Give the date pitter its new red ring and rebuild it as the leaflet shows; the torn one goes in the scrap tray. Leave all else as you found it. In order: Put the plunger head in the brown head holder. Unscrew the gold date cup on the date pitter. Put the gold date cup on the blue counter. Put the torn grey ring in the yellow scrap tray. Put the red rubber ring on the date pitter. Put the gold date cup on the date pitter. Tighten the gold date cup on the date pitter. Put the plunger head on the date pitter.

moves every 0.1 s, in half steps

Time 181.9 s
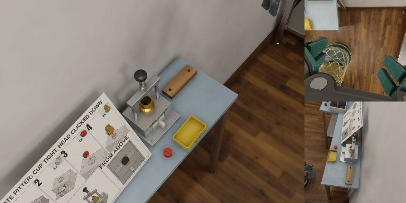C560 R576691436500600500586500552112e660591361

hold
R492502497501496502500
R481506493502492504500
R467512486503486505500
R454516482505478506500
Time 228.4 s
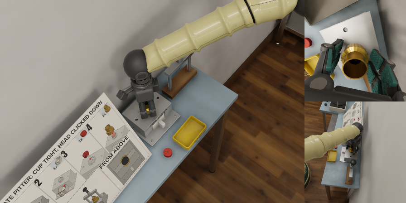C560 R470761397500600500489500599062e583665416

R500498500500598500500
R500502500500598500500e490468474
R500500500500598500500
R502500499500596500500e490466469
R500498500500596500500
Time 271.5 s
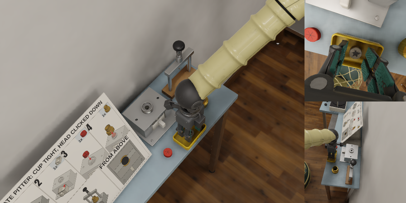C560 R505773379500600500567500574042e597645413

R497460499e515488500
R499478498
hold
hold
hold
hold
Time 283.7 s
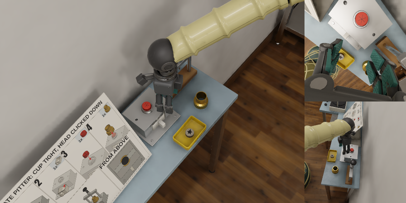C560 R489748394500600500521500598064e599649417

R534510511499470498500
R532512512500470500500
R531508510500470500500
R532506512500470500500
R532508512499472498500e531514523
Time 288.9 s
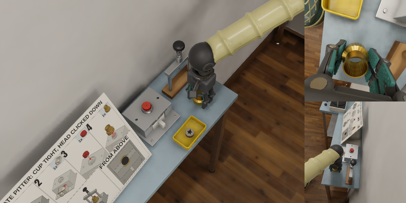C560 R516771410500600500426500567050e624670439

R471446470e477476484
R466450469502502499500
R465452472500504500500
R463454473e469484481
R457462474
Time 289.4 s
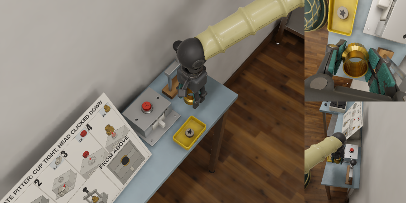C560 R508759403500600501427500569050e617664434

R448472473500498500500
R441478472500496500500e445498477
R438482471500496500500
R437484474500494500500
R439484478500494500500e445508477
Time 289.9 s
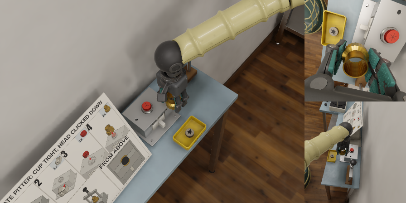C560 R491752395501600500425500566050e603663427

R438486485501492502500
R436496499501488502500
R437506511500486500500
R441514516501486502500e456534490
R449520515501488502500
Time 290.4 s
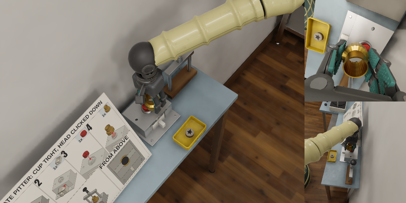C560 R474752395501600500418501558050e589669422

R469522510501492502500
R485518507501496502500
R497510503
hold
hold
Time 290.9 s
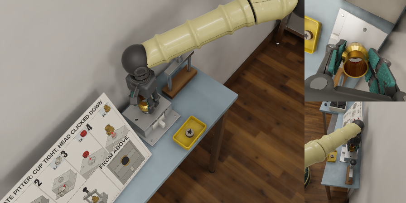C560 R470756397500600500416500555050e585673421

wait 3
R502500499
R502502499
R504504500
R504506500
R503506501
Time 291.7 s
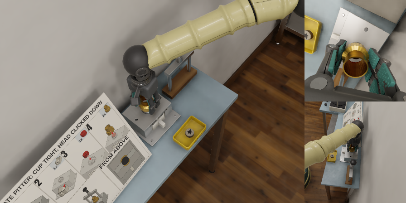C560 R471757397500600500416500555050e585673422

R500506500
R500506500
R500504500
R500504500
R499506498
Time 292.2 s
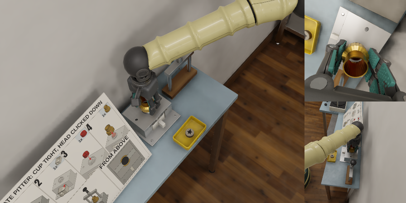C560 R471758397500600500416500555050e585673422

R499506498
R502506499
hold
R502498499
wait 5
R504500498
R504500498500502500500
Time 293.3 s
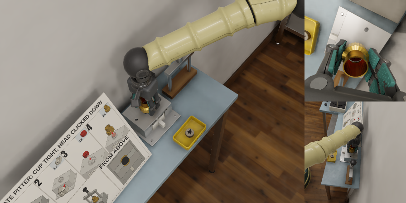C560 R470759397500600500416500555050e585673422

R504500498500518500500
R504500498500538500500
R504500498500556500500e497482488
R503500497500570500500
R501500497501576497500e493478485
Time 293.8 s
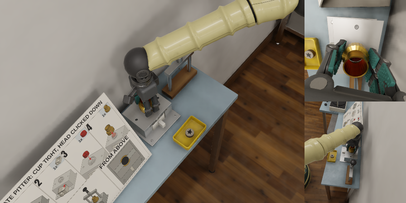C560 R470759397499600500450500586050e585669420

R502500499501578497500
R502500499500578500500
R502498499500576500500e496476482
R500498500500576500500
R500500500500576500500e493476481
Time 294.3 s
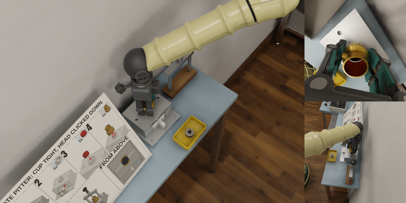C560 R470759397500600500519500598050e583663415

R500500500500578500500
R500500500500576500500e492474477
R500500500500576500500
R500500500500576500500e491474476
R500500500500576500500
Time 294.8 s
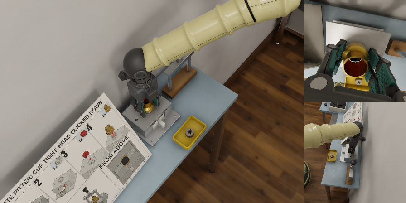C560 R470759397500600500579500561050e581655409

R501500502500576500500
R501500502500576500500e491474471
R501500502500574500500
R503500501500560500500
R503500501500542500500
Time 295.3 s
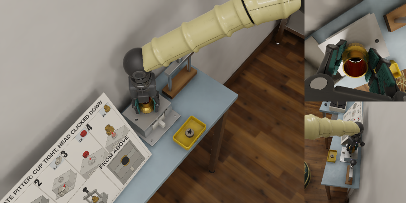C560 R470759397500600499600500502050e578648400

R503500501502522499500e497494493
R503500501502508499500
hold
hold
R500498500500500500500
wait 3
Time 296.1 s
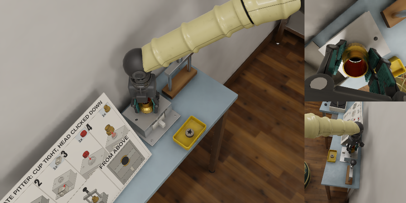C560 R470759397500600500600500494049e578647399

R500500500500500500515
R500500500500500500512
hold
hold
R502500499500498500500
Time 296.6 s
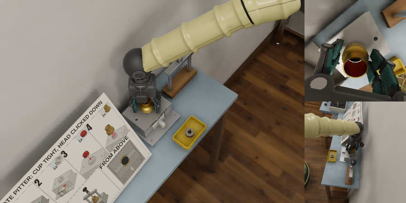C560 R470760397500600500600500494062e577647399

R502500499500478500500
R502500499500454500500
R500500500500430500500e511528533
R500500500500412500500
R500500500500404500500e512538541
